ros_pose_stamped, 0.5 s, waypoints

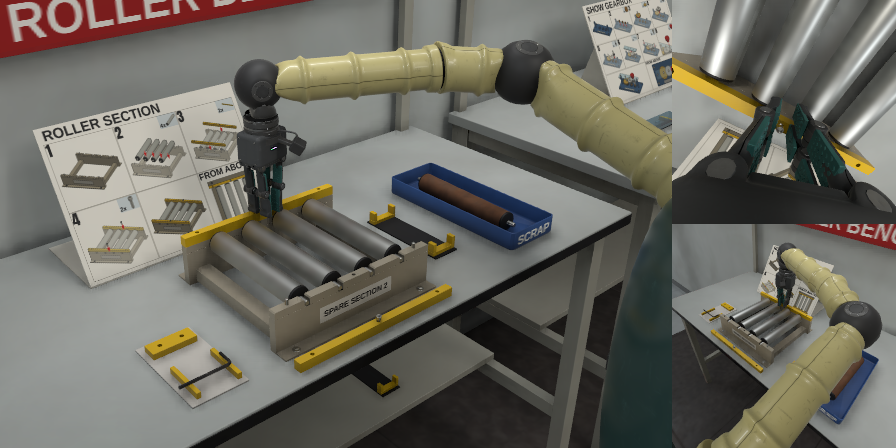R 882 -2 117, 0 0 -100, -3 100 0, 18. Camera -59 959 783, 55 -69 -47, -78 -62 -1
pose: {position: {x: 0.8817, y: -0.0023, z: 0.1167}, orientation: {x: -0.014, y: 1.000, z: 0.000, w: 0.001}}
gripper: {position: 0.0184}

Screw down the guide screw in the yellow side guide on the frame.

pose: {position: {x: 0.8843, y: -0.0102, z: 0.1169}, orientation: {x: -0.326, y: 0.945, z: 0.000, w: 0.000}}
